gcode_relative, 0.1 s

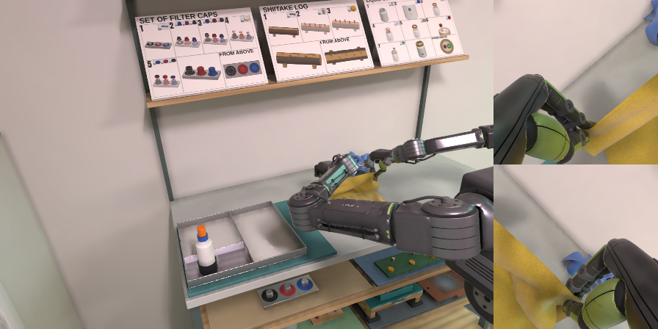R 649 -85 100, 35 -1 -94, 92 21 34, 0, tips 13 32 123, 23 45 124, 6 45 125, -10 43 56, -22 42 51. L 654 127 99, 35 0 -94, -93 8 -35, 0, tips 16 -37 124, 24 -48 125, 6 -42 122, -10 -43 56, -22 -42 51. Base. Camera -330 694 699, 88 -23 -41, -28 -95 -9

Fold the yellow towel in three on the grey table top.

T1 G91 G1 X-7.8 Y0.6 Z-5.5 A0.1 B0.1 C-0.3 S0.0
T2 G91 G1 X-6.8 Y0.5 Z-6.0 A-0.1 B-0.1 C-0.5 S0.0
